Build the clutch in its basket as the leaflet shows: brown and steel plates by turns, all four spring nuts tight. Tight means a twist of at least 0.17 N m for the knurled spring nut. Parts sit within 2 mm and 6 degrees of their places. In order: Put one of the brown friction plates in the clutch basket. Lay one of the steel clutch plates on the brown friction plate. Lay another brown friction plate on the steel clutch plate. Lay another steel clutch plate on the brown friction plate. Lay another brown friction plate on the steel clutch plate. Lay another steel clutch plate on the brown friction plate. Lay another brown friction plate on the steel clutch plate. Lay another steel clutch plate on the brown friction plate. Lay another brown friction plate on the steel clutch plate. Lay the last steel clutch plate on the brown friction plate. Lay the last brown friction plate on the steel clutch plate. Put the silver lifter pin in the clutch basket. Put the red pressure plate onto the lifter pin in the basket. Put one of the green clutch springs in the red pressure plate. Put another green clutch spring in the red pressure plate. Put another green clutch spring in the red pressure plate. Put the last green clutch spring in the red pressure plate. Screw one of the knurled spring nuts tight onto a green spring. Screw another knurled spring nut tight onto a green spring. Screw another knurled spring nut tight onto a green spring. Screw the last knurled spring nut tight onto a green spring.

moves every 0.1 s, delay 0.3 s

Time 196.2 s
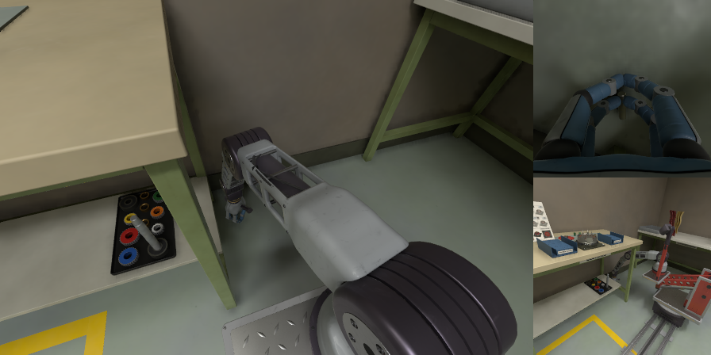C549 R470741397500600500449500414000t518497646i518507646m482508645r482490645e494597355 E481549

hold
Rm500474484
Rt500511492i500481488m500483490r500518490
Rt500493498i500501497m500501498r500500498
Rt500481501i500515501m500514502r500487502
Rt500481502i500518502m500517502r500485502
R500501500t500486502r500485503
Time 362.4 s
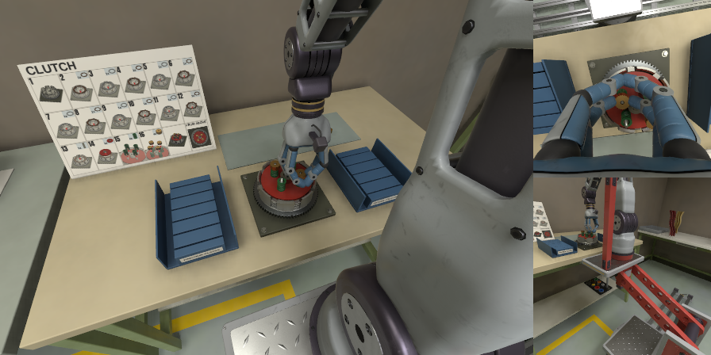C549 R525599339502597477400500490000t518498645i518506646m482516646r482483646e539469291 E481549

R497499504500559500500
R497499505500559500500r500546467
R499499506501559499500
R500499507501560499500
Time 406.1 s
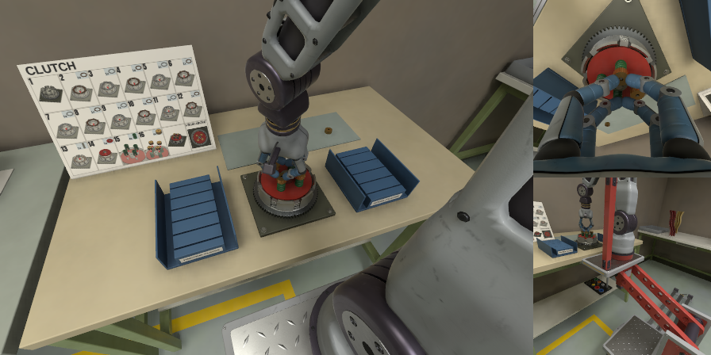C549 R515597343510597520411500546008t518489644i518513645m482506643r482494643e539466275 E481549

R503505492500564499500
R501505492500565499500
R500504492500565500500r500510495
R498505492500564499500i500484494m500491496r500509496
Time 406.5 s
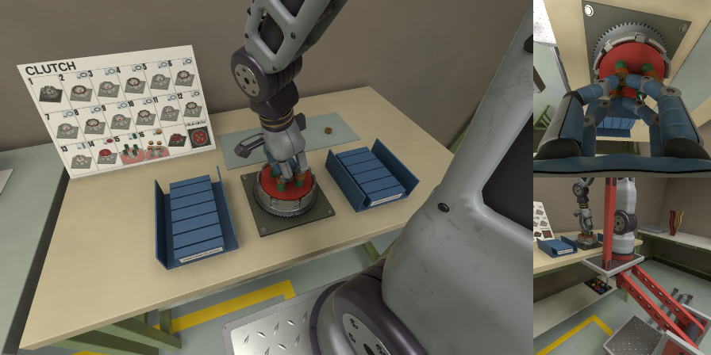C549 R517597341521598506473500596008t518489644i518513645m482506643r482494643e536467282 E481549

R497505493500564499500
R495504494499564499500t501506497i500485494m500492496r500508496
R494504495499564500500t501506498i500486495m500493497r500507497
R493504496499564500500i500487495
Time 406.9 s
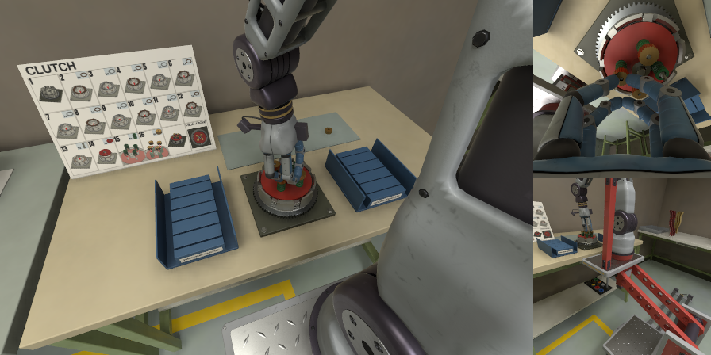C549 R517597338518598488557499582008t518489644i518513645m482506643r482494643e535468287 E481549

R493504498499564500500
R493504500499564500500t500505498m500494497r500506497
R493504501499564500500i500488495
R493504502499564500500m500495498r500505498
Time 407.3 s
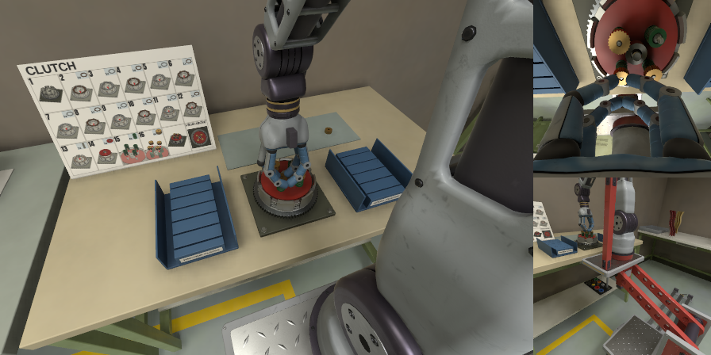C549 R515597336504598479598500519008t518489644i518513645m482506643r482494643e536469288 E481549

R494504503499563500500t500504498i500489496
R495504504499555500500t500502499i500493497m500499499r500501499
R497504503500543500500t500496501i500501500m500507502r500493502
R498503501500514500500t501492502i500507502m500513503r500487503
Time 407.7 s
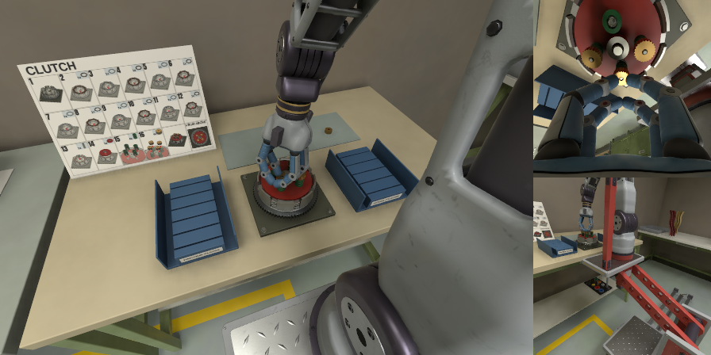C549 R511597337484598485570500428009t518489644i518513645m482506643r482494643e540467283 E481549

R500502498499483501500t501491503i500508502m500513503r500487503
R501500496499458500500t500490503i500509502
R503499495499444500500t500488504i500505501
R505500495499438500500t500489503i500501500
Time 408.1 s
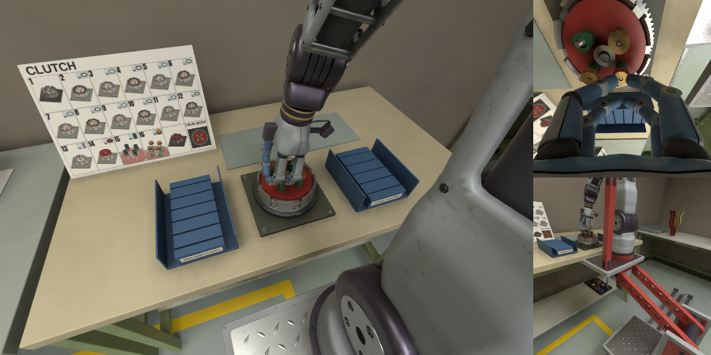C549 R510598338480598493535500407012t518487644i518516645m482514645r482486645e540467281 E481549

R507500497499437500500t500498500r500499500
R507500498500437500500t500503499
R507501499500436500500
R507500501500437500500
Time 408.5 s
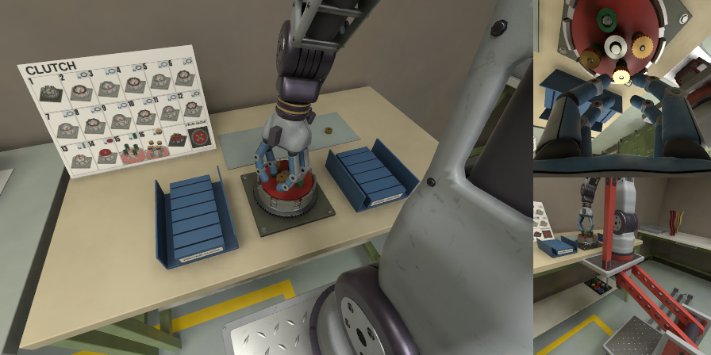C549 R512597336491597480590500457030t519475647i518522647m482520646r482480647e538468286 E481549

R506500503500437500500
R506500505500437500500
R505500506500437500500
R504500507500437500500
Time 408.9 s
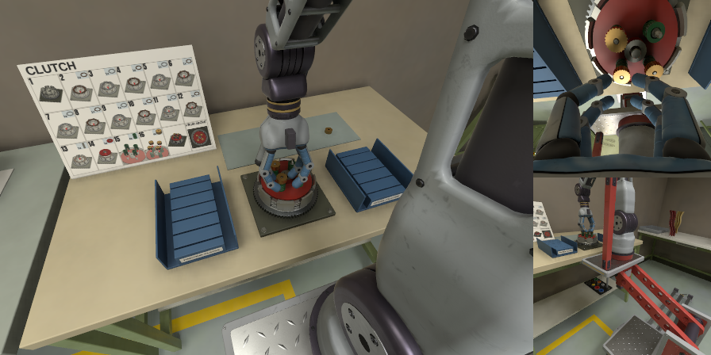C549 R515597336508598479595500532027t519479646i518521646m482520646r482479647e536469287 E481549

R502499507500437500500
R501499507500437499500
R499499507500437499500
R497500506500437500500
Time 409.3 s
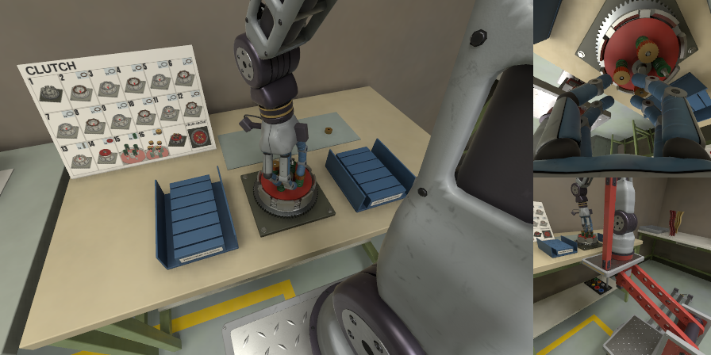C549 R518597339522598495525500597026t519479646i518521646m482520646r482479647e535468283 E481549

R496500505500438500500
R495500504500442500500
R495500504500446500500
R495500503500451500500
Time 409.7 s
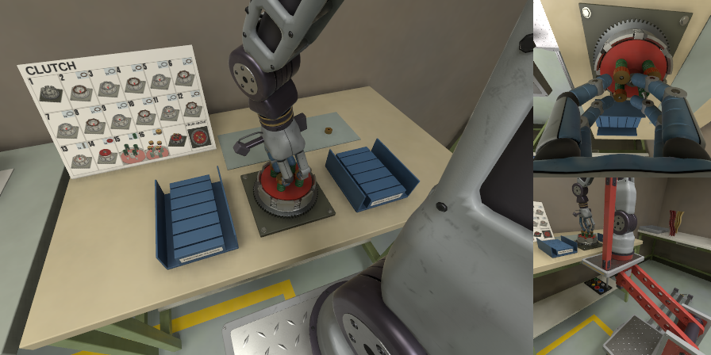C549 R517597342518597514441500581026t519479646i518521646m482520646r482479647e538467277 E481549

R495500502500456500500
R495500500500459500500
R496500500500460500500
R496500499500461500500
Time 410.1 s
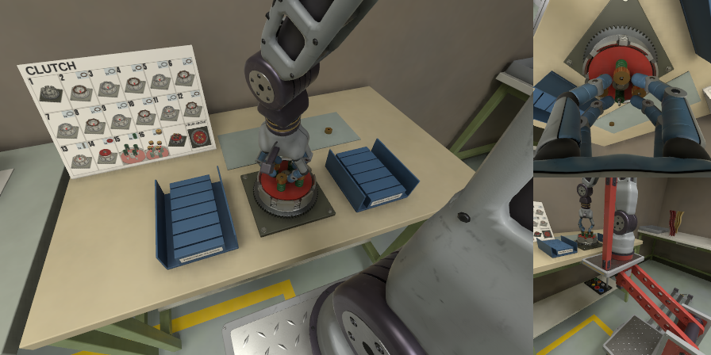C549 R515597344505597522402500521026t519479646i518521646m482520646r482479647e541466273 E481549

R496500499500461500500
R496500498500461500500
R496501497500461500500
R497501497500460500500
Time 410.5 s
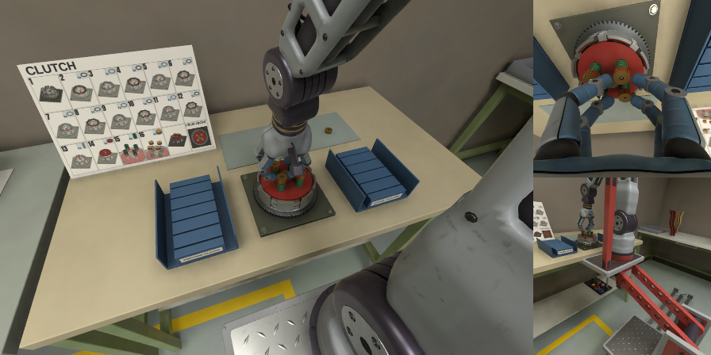C549 R512597343492597521406500467026t519479646i518521646m482520646r482479647e542466272 E481549

R497502497500459500500r500501500
R498503497500459500500t500504500i500496500m500496500r500504500
R498503496500461500500t500505500i500495500r500505500
R499502497500473500500m500496500r500505500
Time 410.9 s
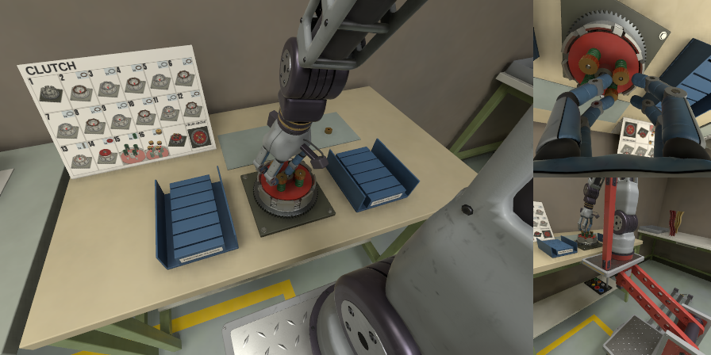C549 R511597342482597514437500422026t519479646i518521646m482520646r482479647e542466274 E481549

Rt500501500i500499500m500499500r500501500
Rt500512495i500484493m500485494r500515493
Rt500525488i500466482m500468483r500532482
Rt500533481i500456471m500460472r500540472
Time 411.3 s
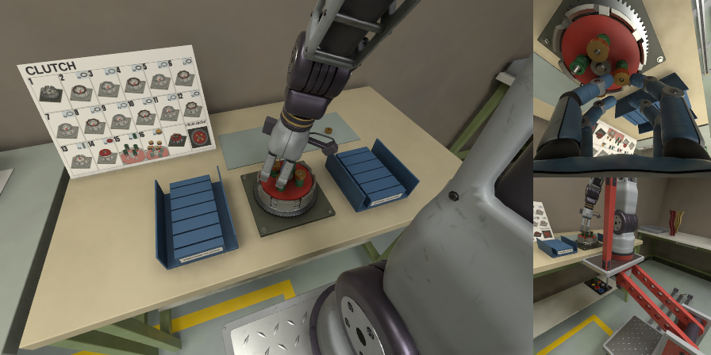C549 R510598341478597505477500403021t519481647i518519647m482517646r482484647e541466277 E481549

R500500500500505500500t500530483i500459474m500471480r500529480
R501500502500519500500t500530484i500460476m500472482r500527482
R501501503500532500500t500529485i500461477m500473483r500526484
R502503503500538500500t500520490i500465480m500475485r500525485
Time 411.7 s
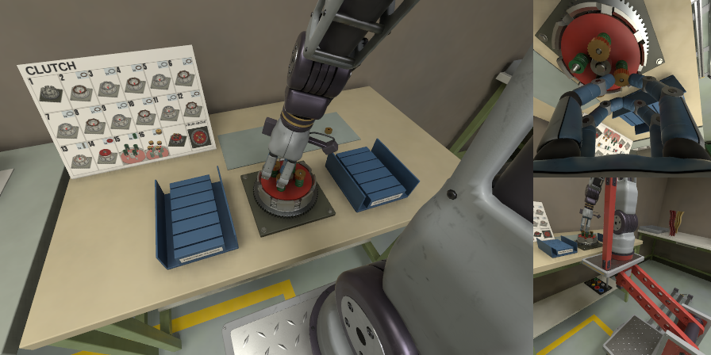C549 R510598341478597505476500403017t519483646i518516645m482505641r482496641e542466277 E481549

R503503503500539500500i500466480
R503503503500540500500t500519490i500468482m500477486r500523486
R503503502500539500500t500518491i500470484m500479488r500521488
R504503502500538500500t500516492i500472485m500481489r500519489
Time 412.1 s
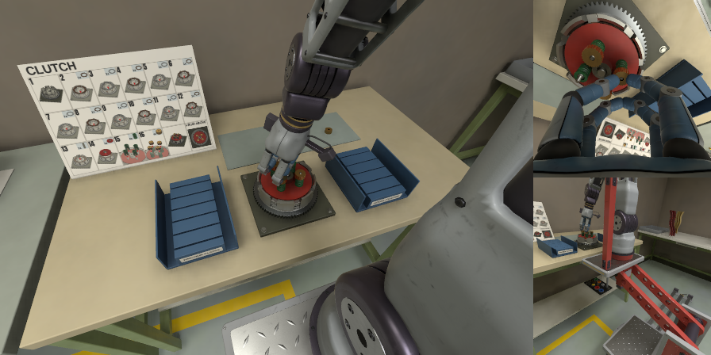C549 R511598342482597514439500421008t518489644i518513645m482505642r482496642e542466273 E481549

R504503501501538500500t500514493i500475487m500483491r500516491
R504504501501538500500t500513494i500476488m500484492r500515492
R505504500500539500500i500477489m500485492r500514493
R506504500500540500500i500478489m500485492
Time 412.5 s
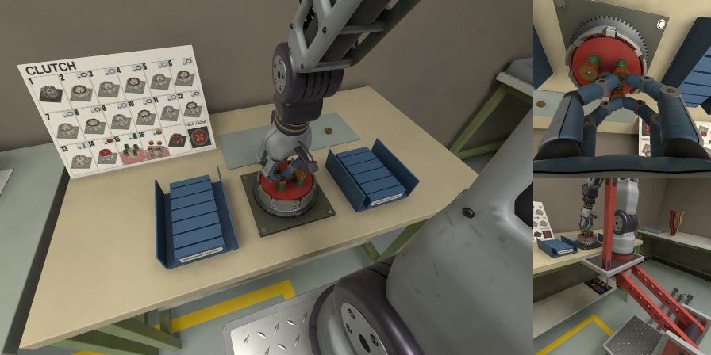C549 R512597343492598521407500463008t518489644i518513645m482506642r482496642e542466272 E481549

R506504499500543500500t500512495i500479490m500486493r500513493
R506504497500546500500m500487493
R506505496500550500500t500511495i500480491m500487494r500512494
R506505495501556500500m500488494
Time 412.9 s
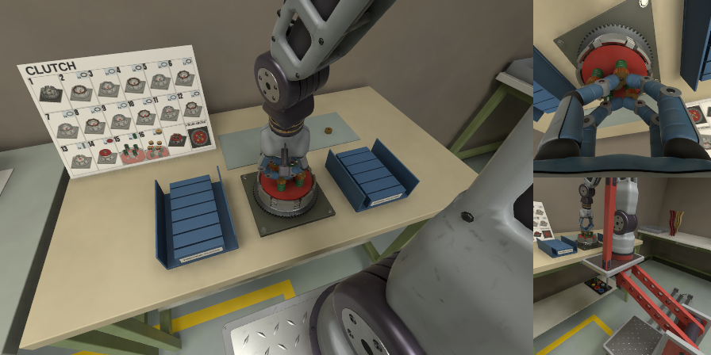C549 R514597344504597522401500516008t518489644i518513645m482506643r482495642e541466274 E481549

R505504495500561499500t500510496i500481492m500489495r500511495
R504504493500564499500t501509496i500482492r500510495
R503504492500564499500m500490495
R501504492500564500500i500483493r500509496
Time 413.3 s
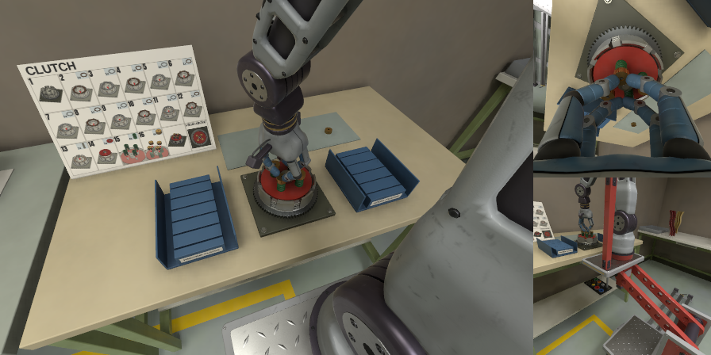C549 R517597342517598515437499577008t518489644i518513645m482506643r482495642e537467279 E481549

R500504492500564500500t500508497i500484493m500491496r500508496
R498504492500564499500m500492496
R497505493500564499500t500507497
R496504494499564499500i500485494r500507497
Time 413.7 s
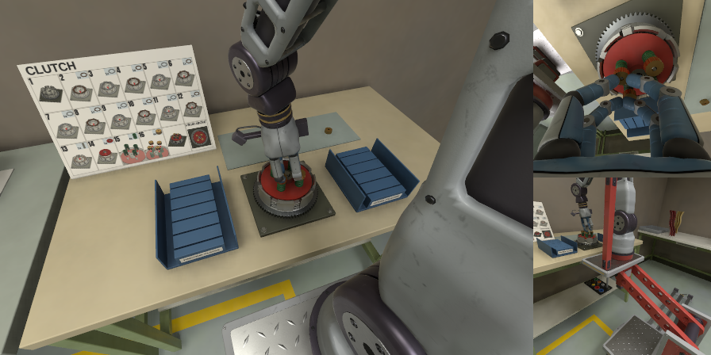C549 R518597339521598496519500598009t518489644i518513645m482506643r482495643e535468285 E481549

R495504495499564500500
R493504497499564500500
R493504498499564499500
R493504500499564499500
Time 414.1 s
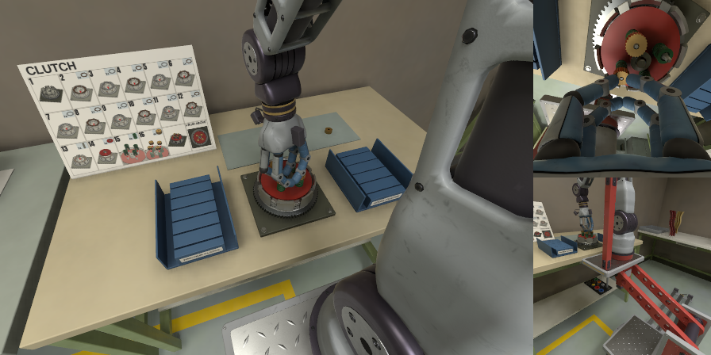C549 R516598336511598481588500548009t518489644i518513645m482506643r482495643e536469288 E481549

R493504501499564500500
R494504503500564500500t500508497i500484493m500491496r500509496
R495504504499563500500
R496504504499555500500t500505498i500490496m500496498r500503498
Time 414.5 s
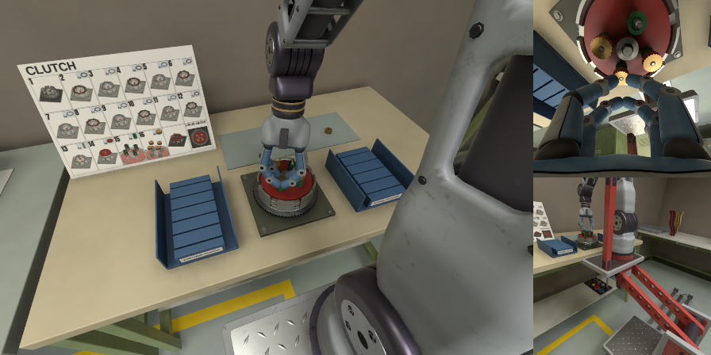C549 R513598336492598480593500463009t518488644i518513645m482506643r482495643e538468286 E481549

R497504503499541500500t501497501i500500499m500506502r500493502
R499503501500510500500t501492502i500507501m500513503r500485503
R500501498500480500500t501491503i500508502m500514504r500486504
R502500496499456500500t500489503i500510502m500510502
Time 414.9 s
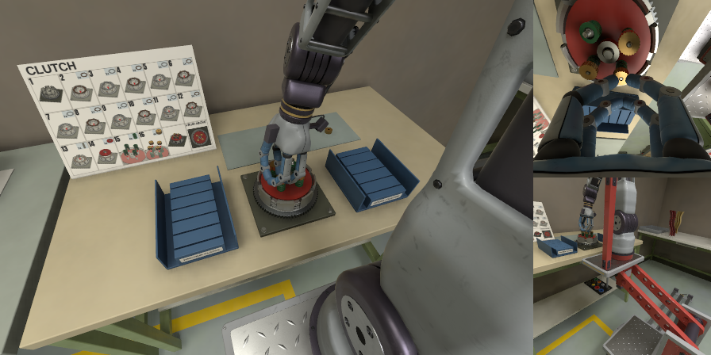C549 R511598338480598490545500411009t518488644i518513645m482506643r482495643e540467282 E481549

R503499495499444500500t500488503i500505501
R505500496499438500500i500501500
R506499496499437500500t500501500i500499500r500499500
R507500498499437500500
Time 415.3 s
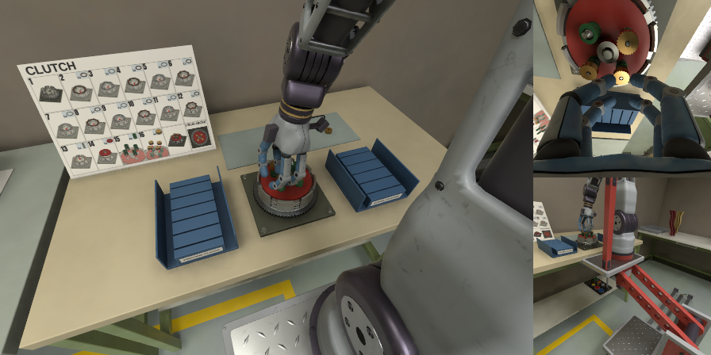C549 R511597337484598486565500424026t519479647i518521646m482520647r482480647e539468284 E481549

R507500499500437500500
R507501502500437500500
R506501503500437500500t500501500
R505500505500437500500
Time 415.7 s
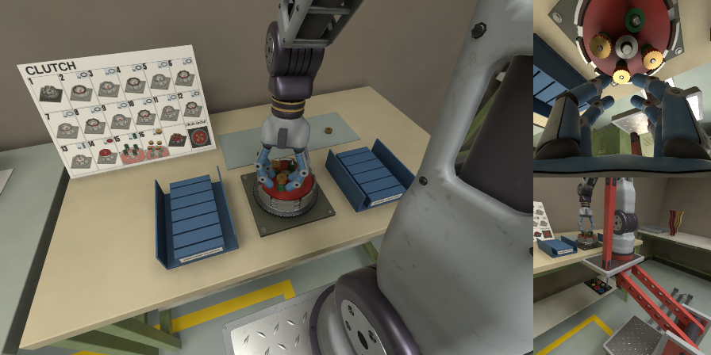C549 R514597335501597478600500502027t519478647i518521646m482521646r482479647e536469288 E481549

R505500506500437500500
R504500507500437500500
R503499506500437500500
R501499506500437500500
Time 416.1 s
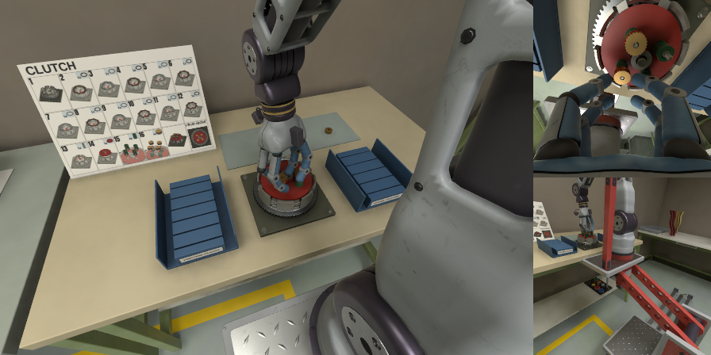C549 R517597337518598487562500578026t519479647i518521646m482521646r482479647e535468286 E481549

R499500507500437500500
R497500507500437500500
R496500505500438499500
R495500504500442500500
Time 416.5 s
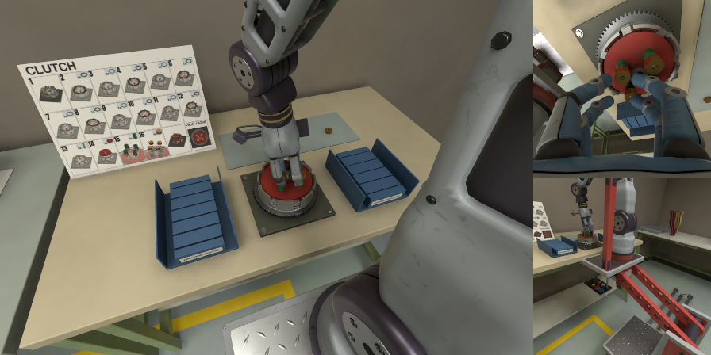C549 R518597340522598503490500599026t519479647i518521646m482521646r482479647e536467282 E481549

R495500504500447500500
R495500503500451500500
R495500501500456500500
R496500500500459500500
